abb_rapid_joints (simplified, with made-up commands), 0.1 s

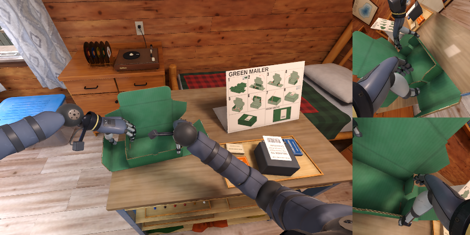R joints 25 19 -41 110 -2 -90 53, 535 -116 68, 10 -1 -100, 98 -18 10, 96, tips 15 -19 119, 21 115 119, 4 113 122, -12 114 118, -29 111 98. L joints 76 43 -93 89 109 -44 -59, 553 110 97, 14 -6 -99, -4 100 -7, 53, tips 15 -11 125, 21 -80 126, 4 -78 126, -13 -78 122, -28 -99 105. Torso joints 759. Base. Head -12 46. Camera 126 -18 632, 68 -15 -72, -22 -98 0
T_ROB_R: MoveAbsJ [25.0,19.4,-41.0,110.3,-2.2,-89.6,52.7], v10, fine, tool0;
T_ROB_R: g_MoveTo 96.0;
T_ROB_R: Set_thumb [15.0,-19.3,118.9];
T_ROB_R: Set_index [21.1,115.3,118.9];
T_ROB_R: Set_middle [3.9,113.1,121.9];
T_ROB_R: Set_ring [-12.2,114.0,117.6];
T_ROB_R: Set_little [-28.6,110.6,97.8];
T_ROB_L: MoveAbsJ [76.1,42.9,-93.3,88.5,109.4,-43.7,-58.5], v10, fine, tool0;
T_ROB_L: g_MoveTo 53.4;
T_ROB_L: Set_thumb [14.7,-10.5,124.6];
T_ROB_L: Set_index [21.3,-79.7,125.9];
T_ROB_L: Set_middle [4.4,-78.3,125.7];
T_ROB_L: Set_ring [-12.7,-78.2,121.9];
T_ROB_L: Set_little [-27.6,-98.7,105.3];
Set_torso [759.3];
Set_base [0.0,0.0,0.0];
Set_head [-12.5,46.0];

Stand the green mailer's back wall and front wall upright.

T_ROB_R: MoveAbsJ [25.3,19.0,-40.8,108.5,-0.3,-90.3,51.9], v80, fine, tool0;
T_ROB_R: Set_thumb [15.3,-18.3,119.0];
T_ROB_R: Set_index [21.9,100.9,123.8];
T_ROB_R: Set_middle [3.9,113.3,121.9];
T_ROB_R: Set_ring [-12.1,114.4,117.9];
T_ROB_R: Set_little [-28.5,110.7,97.8];
T_ROB_L: MoveAbsJ [71.3,49.7,-86.8,91.0,118.3,-45.4,-68.9], v300, fine, tool0;
T_ROB_L: g_MoveTo 59.4;
T_ROB_L: Set_thumb [14.7,-9.6,124.3];
T_ROB_L: Set_index [21.1,-84.1,125.3];
T_ROB_L: Set_middle [4.4,-84.4,125.3];
T_ROB_L: Set_ring [-12.7,-85.2,121.9];
T_ROB_L: Set_little [-27.6,-104.7,102.3];
Set_base [-0.1,0.0,0.0];
